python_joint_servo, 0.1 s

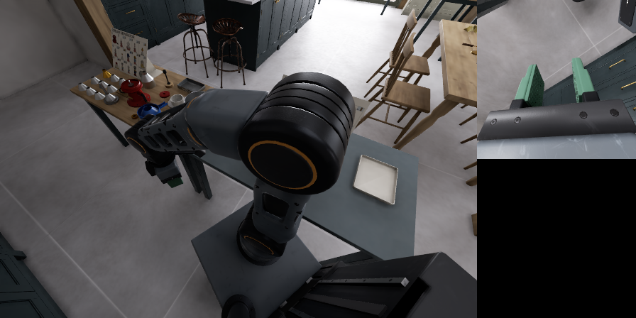R joints -28 -4 128 0 56 -55, 339 146 1038, 0 0 -100, -99 12 0, 42. Torso joints 505. Base. Camera 1 127 1522, 48 -31 -82, -55 -84 0
arm.servo_j([-0.484, -0.067, 2.230, -0.001, 0.980, -0.962])
arm.gripper.move(0.042)
torso.move(0.505)
base.move(0.000, 0.000, 0.000)

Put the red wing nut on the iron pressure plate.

base.move(0.060, 0.000, 0.000)
